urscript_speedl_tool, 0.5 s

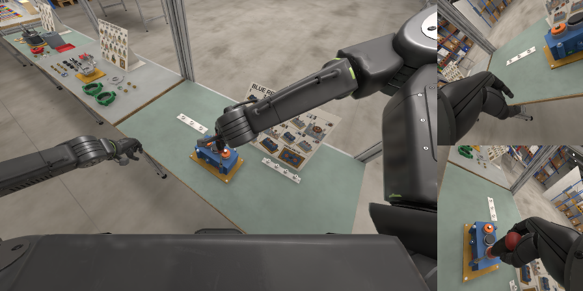R 10 402 290, 0 100 0, -17 0 99, 22, tips 12 22 104, 21 57 105, 5 56 105, -8 36 47, -18 35 43. L -322 508 297, 0 100 0, -17 0 -99, 10, tips 13 -24 105, 13 -56 106, 5 -37 62, -9 -34 55, -18 -33 50. Base. Head 0 56. Camera 1551, 0 83 56, 100 0 0

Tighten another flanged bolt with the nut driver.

speedl(in_tool([-0.004, 0.001, 0.003, 0.00, 0.00, -0.52]), a=5) # right
rq_move(169) # right
set_thumb([-0.006, -0.050, 0.015]) # right
set_index([0.004, 0.030, 0.008]) # right
set_middle([0.000, 0.025, 0.008]) # right
set_ring([0.000, 0.000, 0.000]) # right
set_little([0.000, 0.000, 0.000]) # right
speedl(in_tool([-0.001, 0.000, 0.000, 0.00, 0.00, 0.00]), a=5) # left
rq_move(225) # left
set_thumb([0.000, 0.000, 0.000]) # left
set_index([0.000, 0.000, 0.000]) # left
set_middle([0.000, 0.000, 0.000]) # left
set_ring([0.000, 0.000, 0.000]) # left
set_little([0.000, 0.000, 0.000]) # left
set_base([0.000, 0.000, 0.000])
set_head([0.00, 0.00])
